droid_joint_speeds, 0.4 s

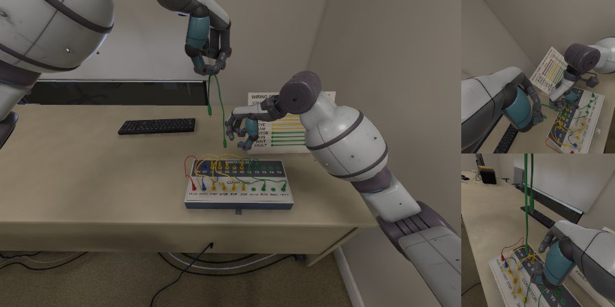R joints 73 33 -35 118 65 -84 31, 653 -17 248, -20 31 -93, 83 56 0, 12, tips 24 35 133, 26 81 135, 9 54 93. L joints 113 38 -51 117 77 -95 37, 645 43 477, 0 0 -100, -81 58 0, 0, tips 24 -48 134, 28 -65 135, 9 -56 79. Torso joints 415. Base. Head 0 45. Camera 226 0 628, 71 0 -71, 0 -100 0

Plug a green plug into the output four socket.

[0.00, 0.00, 0.00, 0.00, 0.00, 0.00, 0.00, 0.90, 0.000, 0.000, 0.000, 0.000, 0.000, 0.000, 0.000, 0.000, 0.000, 0.00, 0.00, 0.00, 0.00, 0.00, 0.00, 0.00, 1.00, 0.000, 0.000, 0.000, 0.000, 0.000, 0.000, 0.000, 0.000, 0.000, 0.000, -0.022, 0.002, 0.000, 0.00, 0.00]
